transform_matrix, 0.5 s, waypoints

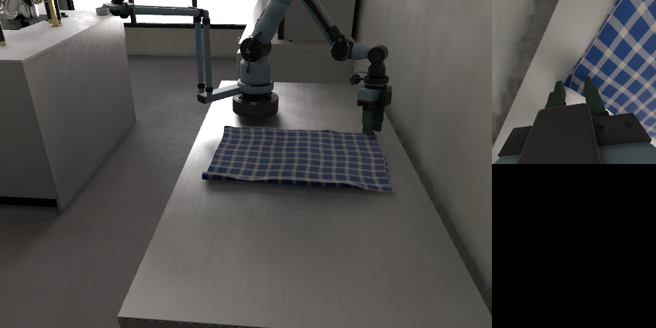R 386 123 26, 11 -4 -99, -4 -100 4, 34. Camera 1011 -885 540, -67 56 -49, 64 77 0
matrix: 0.993 -0.039 0.112 0.386 -0.034 -0.998 -0.044 0.123 0.114 0.040 -0.993 0.026; gripper: 0.034

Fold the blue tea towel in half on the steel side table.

matrix: 0.997 -0.039 0.064 0.388 -0.039 -0.999 0.009 0.141 0.064 -0.011 -0.998 0.024; gripper: 0.024
